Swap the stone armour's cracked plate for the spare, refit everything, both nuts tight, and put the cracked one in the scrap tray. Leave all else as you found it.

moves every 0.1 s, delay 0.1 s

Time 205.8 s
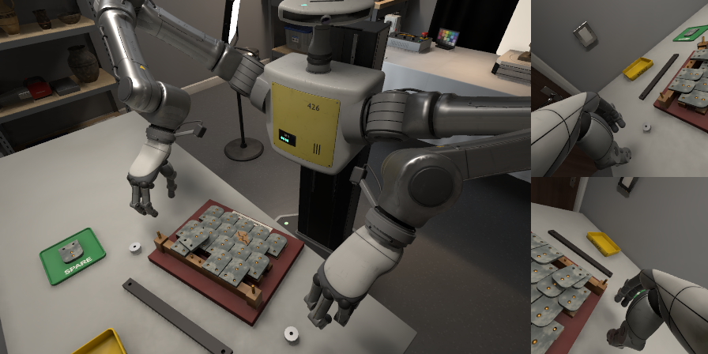C540 R430626383500600501447501415049t513518634i525583636m507583635r489543571e404533471 L522614314500600501578499562035t514475634i525424635m507423635r489457571e629554347

R492528507500500500500e492513493
R497528505
R500522503
R501512502
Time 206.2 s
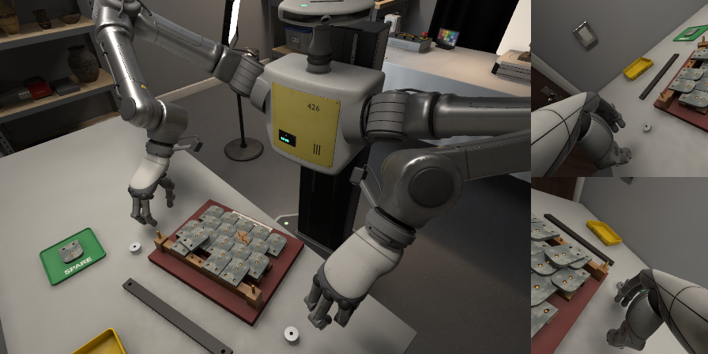C540 R428638386500600501447501415049t513518634i525583636m507584635r489543571e401538468 L522614313500600501578499562035t514475634i525424635m507423635r489457571e629554347

hold
R500499501
hold
R500500501
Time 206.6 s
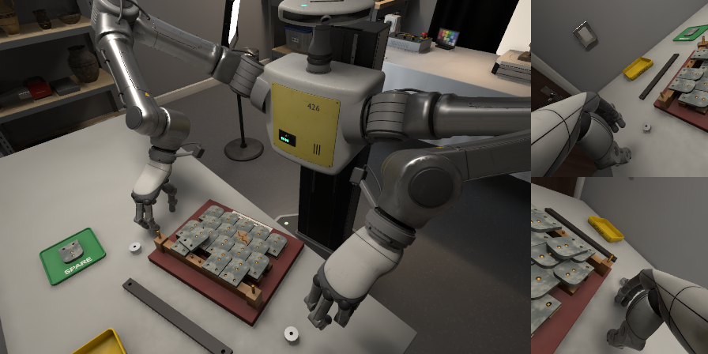C540 R428640386500600501447501415049t513518634i525583636m507584635r489543571e401539468 L522614314500600501578499562035t514475634i525424635m507423635r489457571e629554347

R500502501
R500503501
R500503502
R500503502
